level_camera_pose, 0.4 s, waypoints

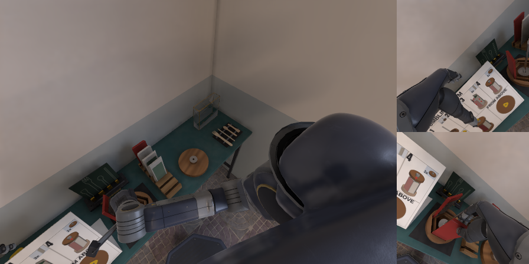R -254 656 146, -2 100 1, -72 -2 70, 6, tips 15 37 125, 24 57 126, 7 57 125, -10 43 56, -22 41 51. L -470 541 -21, 0 100 0, 57 0 -82, 96, tips 15 12 123, 21 -106 124, 4 -106 125, -13 -107 122, -28 -104 102. Base. Camera 886, 0 79 61, 100 0 0
R437664286498600501428498570006t500500500i500500500m500500500r500500500l500500500 L382635245500600500557500418096t500500500i500500500m500500500r500500500l500500500 B500500500

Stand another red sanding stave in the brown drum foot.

R436666286498600501429498570000t502511497i499494498m499495497l501499501
